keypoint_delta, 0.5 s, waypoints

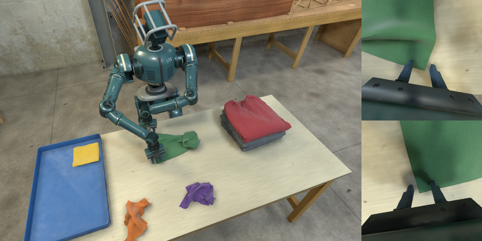R -146 1124 794, 6 100 2, 91 -7 41, 42. L -208 1124 1017, 7 100 0, -100 7 1, 42. Base. Camera 1938, 0 70 71, 100 0 0

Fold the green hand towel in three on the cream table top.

R503503501510498505490500496 L504502500511499500488501500 B500500500
